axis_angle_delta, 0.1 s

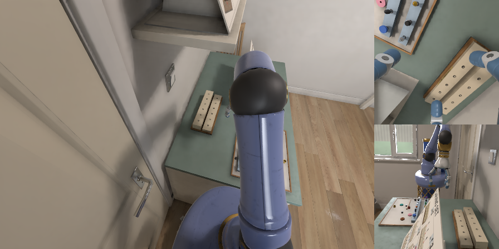R 573 95 218, 8 -3 -100, 3 100 -3, 96, tips 0 -59 147, 47 27 147, -47 27 147. Base. Camera 11 172 782, 57 17 -80, 28 -96 0

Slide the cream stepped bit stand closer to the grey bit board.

position: 2.5 4.3 -1.9; rotation: -0.04 -1.00 0.00 1.6; gripper: 9.4; thumb: 0.0 0.4 -0.1; index: 0.1 0.0 0.0; middle: -0.1 0.0 0.0
base: 0.0 0.0 0.0
